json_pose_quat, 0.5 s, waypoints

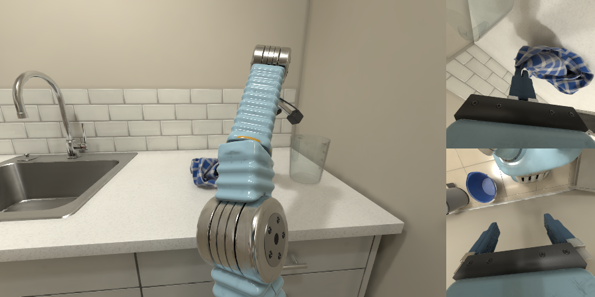R 313 -138 941, 0 0 -100, 0 100 0, 94. L 139 648 1082, 12 64 -76, -86 -32 -40, 2. Camera -20 94 1203, 9 95 -29, 100 -9 0
{"right": {"position": [0.313, -0.138, 0.941], "rotation": [0.001, 0.000, -1.000, 0.001], "gripper": 0.094}, "left": {"position": [0.139, 0.648, 1.082], "rotation": [0.323, -0.804, 0.484, 0.121], "gripper": 0.002}}

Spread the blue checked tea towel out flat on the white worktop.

{"right": {"rotation": [0.001, 0.000, -1.000, 0.000]}, "left": {"position": [0.139, 0.614, 1.109], "rotation": [0.355, -0.872, 0.331, 0.057], "gripper": 0.001}}
